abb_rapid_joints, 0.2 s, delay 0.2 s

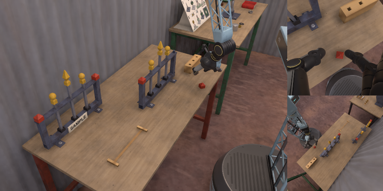R joints 17 59 2 139 29 -49 99, 489 -220 130, 32 -46 -83, -79 -62 3, 48, tips 0 -37 176, 30 121 160, 0 35 178, -30 119 162. Torso joints 691. Base. Camera 519 1135 964, 18 -77 -61, -97 -23 0
MoveAbsJ [17.4,58.8,1.8,138.7,28.8,-49.4,99.3], vmax, fine, tool0;
g_MoveTo 48.1;
Set_thumb [0.0,-36.7,176.0];
Set_index [30.3,121.2,160.1];
Set_middle [0.0,34.8,178.4];
Set_ring [-30.3,118.5,162.4];
Set_torso [690.6];
Set_base [0.0,0.0,0.0];

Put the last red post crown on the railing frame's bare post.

MoveAbsJ [17.7,67.6,2.2,137.4,30.4,-55.6,104.8], vmax, fine, tool0;
g_MoveTo 48.4;
Set_thumb [0.0,-36.8,175.9];
Set_index [30.3,124.2,157.1];
Set_middle [0.0,34.9,178.3];
Set_ring [-30.3,121.6,159.3];
Set_torso [689.1];
Set_base [0.1,0.0,0.0];
